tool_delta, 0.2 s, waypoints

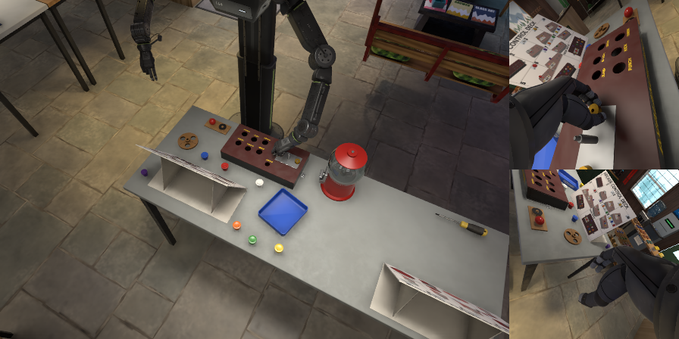R -489 1077 1238, 0 100 0, 21 0 -98, 50, tips 13 8 104, 20 71 106, 5 71 105, -8 34 56, -18 33 50. L 122 1215 863, -2 100 0, 99 2 12, 15, tips 16 -26 104, 20 -52 104, 5 -56 105, -9 -36 47, -19 -35 43. Base. Camera 2090, 0 84 54, 100 0 0

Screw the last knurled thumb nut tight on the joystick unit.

R500501500500500500501t500499501i500500500m500500500r500500500l500500500 L495500498500499498485t494492497i499502499m500507498r500500499l500500500 B500500500
